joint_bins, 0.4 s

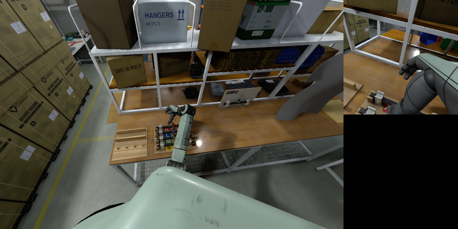R joints 84 29 82 34 -80 -11, 300 -617 196, 38 18 -91, 48 -88 3, 85, tips 19 5 149, 30 111 150, 8 108 150, -13 48 79. Torso joints 821. Base. Head -69 49. Camera 58 -73 911, 24 -61 -75, -93 -36 0

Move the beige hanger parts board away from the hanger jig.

87 107 164 83 134 159 119 128 138 128 128 116 128 128 117 128 128 128 128 128 128 128 128 128 128
